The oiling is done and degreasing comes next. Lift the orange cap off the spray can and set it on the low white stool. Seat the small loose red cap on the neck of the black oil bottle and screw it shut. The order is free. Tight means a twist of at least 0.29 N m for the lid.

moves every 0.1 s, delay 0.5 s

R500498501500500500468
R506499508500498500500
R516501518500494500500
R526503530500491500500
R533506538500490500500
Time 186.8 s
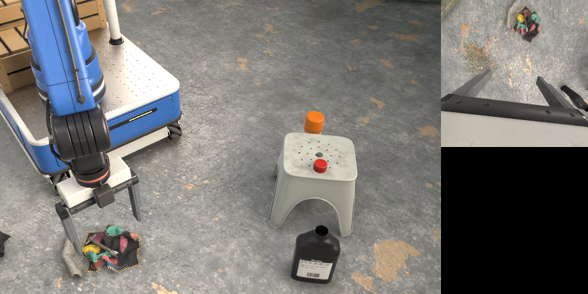C542 R442692393500600499580500560128

R537506543500490500500
R538506544501490500500
R538506543501491500500
R538507543500491500500
R538506543500490499500
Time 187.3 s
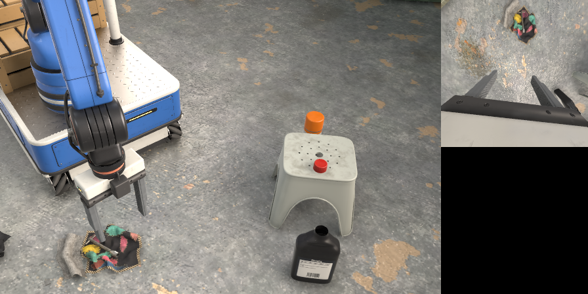C542 R449693401500600499574500567096

R537506544501490499500
R538506543501491499500
R538507544500491500500
R538507543500490499500
R538507543501490499500
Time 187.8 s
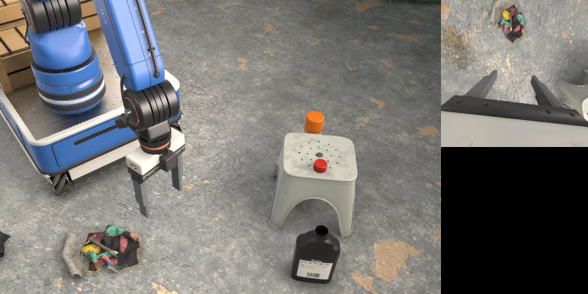C542 R471698425499600499560501580096

R537507543501491499500
R538507543501491499500
R538506543500490499500
R538506542500490500500
R538507543501490500500
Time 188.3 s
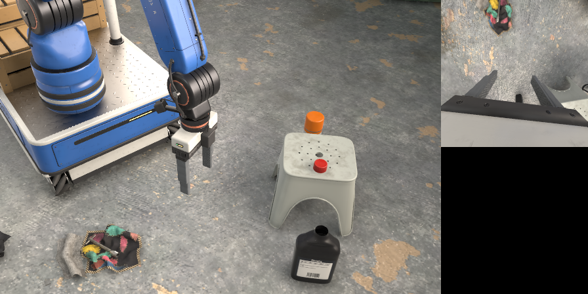C542 R491703447499600499546501589096

R538507543501491499500
R538506543501491499500
R538506542500490499500
R537507543501490499500
R538507543501491499500
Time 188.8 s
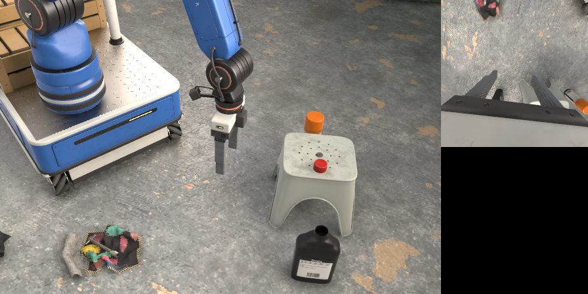C542 R511707469499600499530501595096

R538507543501491499500
R538507543500490500500
R537506542500490499500
R537507543501490499500
R538506543501491499500
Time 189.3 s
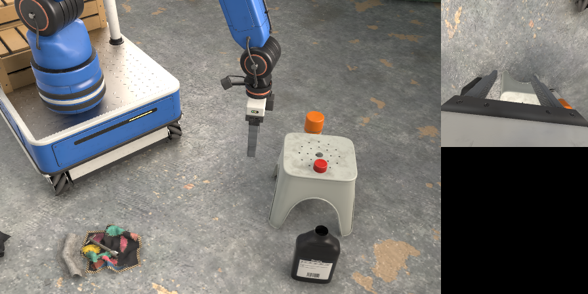C542 R528711489500600500515500599096

R538507543501491500500
R538506542500491499500
R538507542500490499500
R538506543501490499500
R537507543501490499500
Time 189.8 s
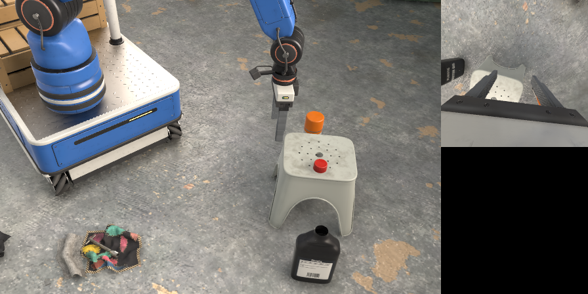C542 R550716513499600500496500600096

R537507542501491499500
R537508542500491499500
R535514540500490500500
R532522537500490499500
R524528527501491499500
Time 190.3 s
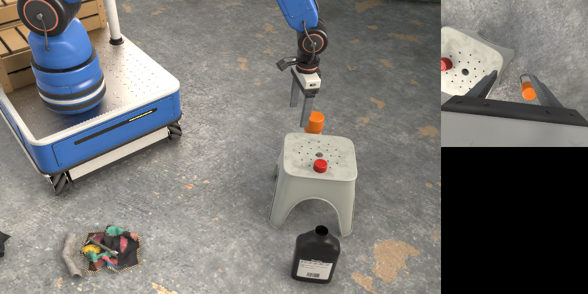C542 R568720533499600500481500598096

R513527515501491499500
R505519504501493499500
R500508501
R500499500500499499500
R500497500
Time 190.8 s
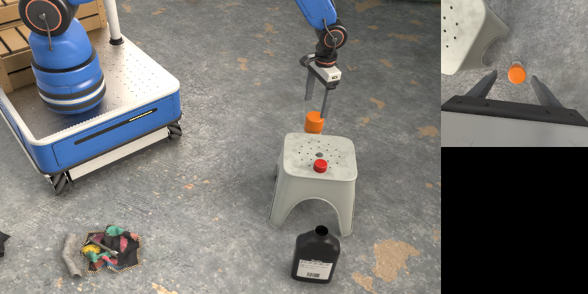C542 R586729553499600499464501593096

R500498500500500500480
R499504500
R497514499
R497524499
R498529499
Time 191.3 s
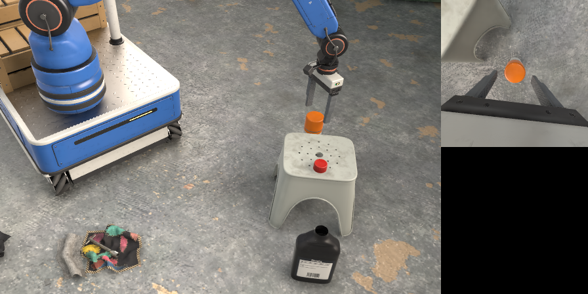C542 R588736555500600500457500590096

R499525499
R499519500500500499500
R500510500
hold
hold
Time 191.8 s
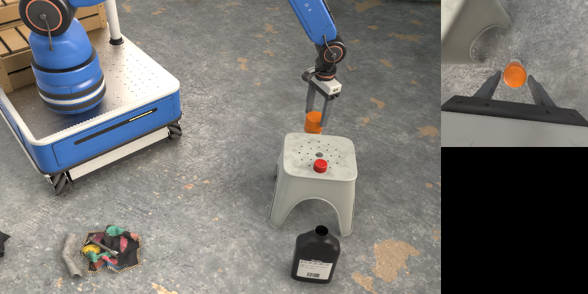C542 R587743555499600500457500590076

R500497500500500500486
hold
hold
hold
hold
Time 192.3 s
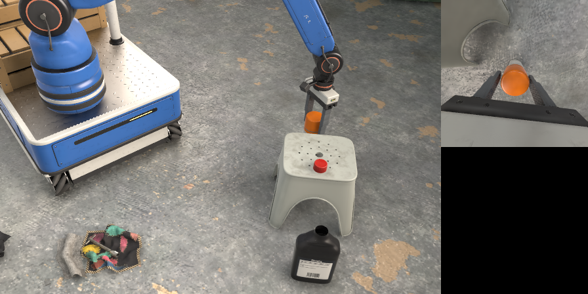C542 R587751555500600500457500590076

hold
hold
R499500500
R499503500
R499506500
R500508500
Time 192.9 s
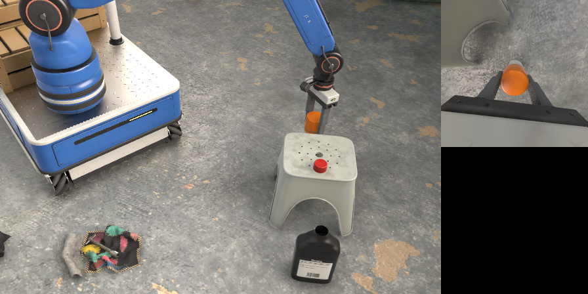C542 R587751555500600500457500590066

R500507500
hold
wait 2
R499500499
R499498499500500500514
R499498499500500500508
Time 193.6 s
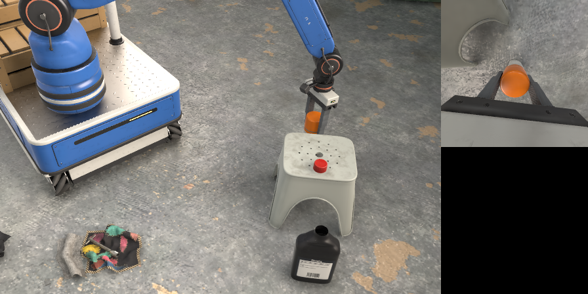C542 R587753555500600500457500590066

R500498500
hold
hold
R500497500
R500496500
R500491500
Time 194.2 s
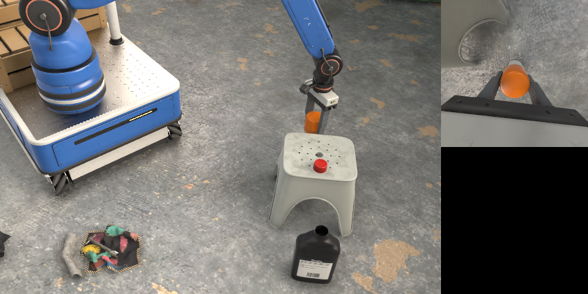C542 R587753555500600500457500590066

R500486500
R500487500
hold
R499499500
R499500500500500500489
